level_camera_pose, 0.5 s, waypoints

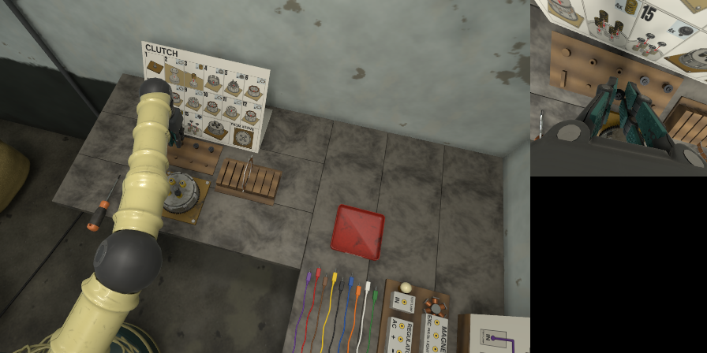R -300 984 574, -1 100 -2, 97 1 -22, 16. Base. Camera 1071, 0 91 40, 100 0 0
R425746394499600498597501478016 B500500500

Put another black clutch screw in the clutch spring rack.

R425756399500600500598500478000
